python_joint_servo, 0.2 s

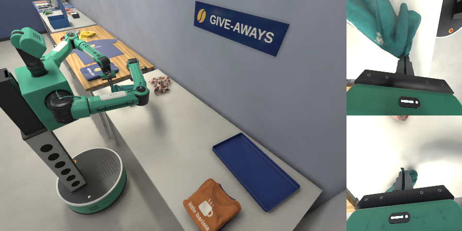R joints 82 14 -82 84 -100 94 -107, 617 17 133, 3 1 -100, -6 -100 -1, 4. L joints 102 46 -108 126 89 -77 -28, 460 175 133, 3 0 -100, -96 29 -3, 3. Torso joints 607. Base. Camera 84 -1107 950, 46 57 -69, 78 -63 0
right.servo_j([1.431, 0.239, -1.437, 1.472, -1.743, 1.637, -1.864])
right.gripper.move(0.004)
left.servo_j([1.775, 0.804, -1.879, 2.197, 1.557, -1.350, -0.490])
left.gripper.move(0.003)
torso.move(0.607)
base.move(0.000, 0.000, 0.000)

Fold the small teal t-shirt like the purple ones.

right.servo_j([1.457, 0.297, -1.410, 1.531, -1.737, 1.665, -1.709])
right.gripper.move(0.000)
left.servo_j([1.827, 0.806, -1.862, 2.181, 1.601, -1.378, -0.633])
left.gripper.move(0.000)
